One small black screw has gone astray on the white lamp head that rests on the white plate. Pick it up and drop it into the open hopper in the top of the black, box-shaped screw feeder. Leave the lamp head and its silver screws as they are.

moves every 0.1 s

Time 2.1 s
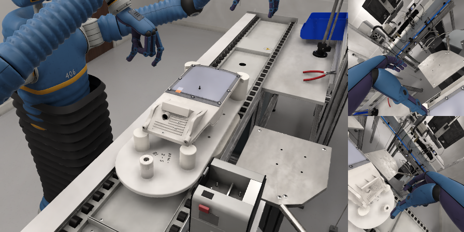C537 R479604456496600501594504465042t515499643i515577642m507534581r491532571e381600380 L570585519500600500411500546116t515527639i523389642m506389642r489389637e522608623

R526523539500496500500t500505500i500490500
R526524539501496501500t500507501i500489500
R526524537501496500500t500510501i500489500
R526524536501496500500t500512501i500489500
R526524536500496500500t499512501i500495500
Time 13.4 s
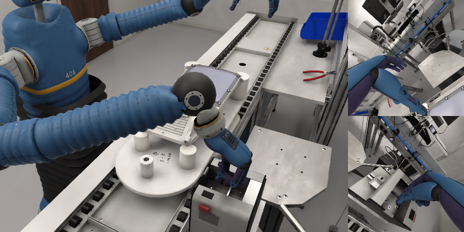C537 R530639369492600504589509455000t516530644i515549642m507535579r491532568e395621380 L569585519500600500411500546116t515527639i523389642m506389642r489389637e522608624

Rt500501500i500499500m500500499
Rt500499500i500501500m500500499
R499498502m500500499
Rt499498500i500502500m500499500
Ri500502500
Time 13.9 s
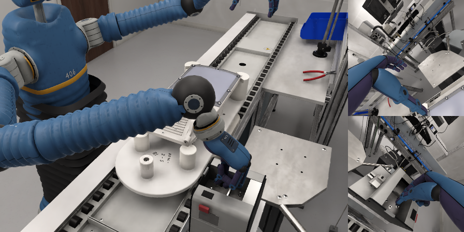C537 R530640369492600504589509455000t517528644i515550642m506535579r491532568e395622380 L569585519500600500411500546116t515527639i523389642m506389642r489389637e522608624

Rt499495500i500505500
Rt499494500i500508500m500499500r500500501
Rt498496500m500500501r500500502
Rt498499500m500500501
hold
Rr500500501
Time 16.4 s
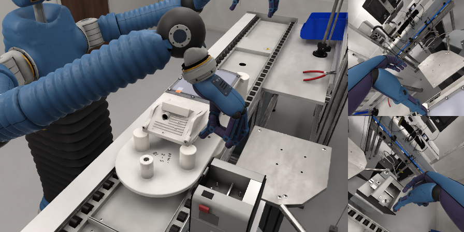C537 R523609373492600504589509455025t516513645i515571643m506534581r491532570e395607383 L569585519500600500411500546116t515527639i523389642m506389642r489389637e522608624

done
